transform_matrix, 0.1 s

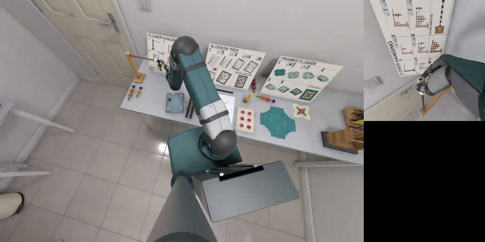R 727 135 247, 84 41 35, 47 -23 -85, 8, tips 16 30 124, 15 62 126, 7 44 67. Base. Camera -5 160 915, 35 -8 -93, -22 -97 0
matrix: 0.273 0.467 0.841 0.727 -0.882 -0.226 0.413 0.135 0.383 -0.855 0.351 0.247; gripper: 0.008; thumb: 0.016 0.030 0.124; index: 0.015 0.062 0.126; middle: 0.007 0.044 0.067
base: 0.000 0.000 0.000

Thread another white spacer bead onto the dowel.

matrix: 0.278 0.468 0.839 0.731 -0.880 -0.225 0.417 0.143 0.384 -0.855 0.349 0.247; gripper: 0.000; thumb: 0.016 0.035 0.123; index: 0.015 0.058 0.124; middle: 0.007 0.044 0.066
